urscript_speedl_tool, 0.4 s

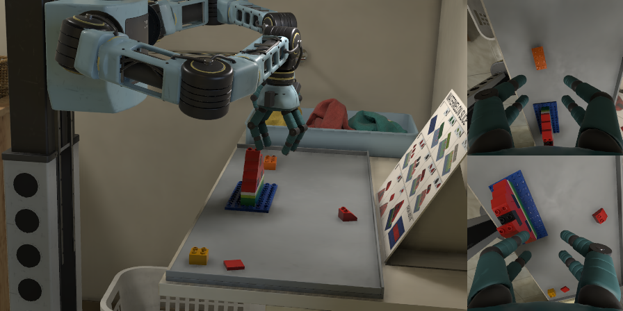R 104 409 1629, 0 100 1, 86 0 -50, 45, tips 18 -31 131, 19 31 131, -19 31 131, -19 -31 131. L 118 404 1926, 0 100 0, 95 0 -30, 55, tips 19 35 131, 19 -36 131, -19 -35 131, -19 36 131. Base. Camera 559, 1 26 97, 100 -3 0

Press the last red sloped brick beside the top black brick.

speedl(in_tool([0.012, 0.122, 0.026, 0.01, -0.01, 0.70]), a=5) # right
rq_move(151) # right
set_thumb([0.000, 0.000, 0.000]) # right
set_index([0.000, 0.000, 0.000]) # right
set_middle([0.000, 0.000, 0.000]) # right
set_ring([0.000, 0.000, 0.000]) # right
speedl(in_tool([0.000, 0.000, 0.000, 0.00, 0.00, 0.00]), a=5) # left
rq_move(129) # left
set_thumb([0.000, 0.000, 0.000]) # left
set_index([0.000, 0.000, 0.000]) # left
set_middle([0.000, 0.000, 0.000]) # left
set_ring([0.000, 0.000, 0.000]) # left
set_base([0.000, 0.000, 0.000])
